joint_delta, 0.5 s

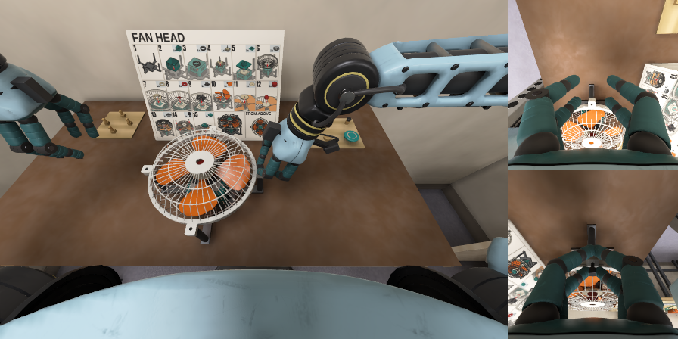R joints 122 43 -104 129 -64 63 81, 331 -31 121, 0 34 -94, -100 1 0, 0, tips 19 -3 130, 19 5 130, -19 9 130, -19 -12 130. L joints 136 83 -104 119 -69 114 39, 344 350 196, 0 0 -100, 100 -3 0, 36, tips 19 26 131, 19 -26 131, -19 -26 131, -19 26 131. Torso joints 578. Base. Head 0 57. Camera 122 1 444, 54 0 -84, 0 -100 0

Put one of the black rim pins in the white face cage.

R498499497501496498501500t500508496i500487493m500487494r500514494 Li500500500m500500500r500500500 B500500500
